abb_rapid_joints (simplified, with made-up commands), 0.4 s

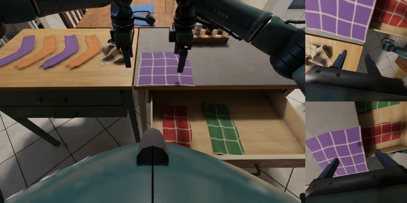R joints 86 18 -76 66 -98 101 -42, 562 -99 857, -2 0 -100, -100 1 2, 110. L joints 103 17 -107 67 107 -83 -42, 560 89 861, 0 0 -100, -100 1 0, 55. Torso joints 260. Base. Head 0 52. Camera 104 0 1181, 62 0 -79, 0 -100 0
T_ROB_R: MoveAbsJ [85.7,17.6,-76.0,66.4,-98.2,100.6,-41.9], v10, fine, tool0;
T_ROB_R: g_MoveTo 109.7;
T_ROB_L: MoveAbsJ [103.1,16.5,-106.6,67.5,106.6,-83.3,-42.4], v10, fine, tool0;
T_ROB_L: g_MoveTo 55.1;
Set_torso [259.8];
Set_base [0.0,0.0,0.0];
Set_head [0.0,52.0];

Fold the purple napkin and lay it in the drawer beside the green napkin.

T_ROB_R: MoveAbsJ [85.7,17.5,-76.0,66.3,-98.3,100.6,-41.8], v80, fine, tool0;
T_ROB_L: MoveAbsJ [103.1,16.7,-106.6,67.5,106.6,-83.2,-42.4], v80, fine, tool0;
Set_base [0.0,-23.7,-0.1];
Set_head [0.1,52.0];
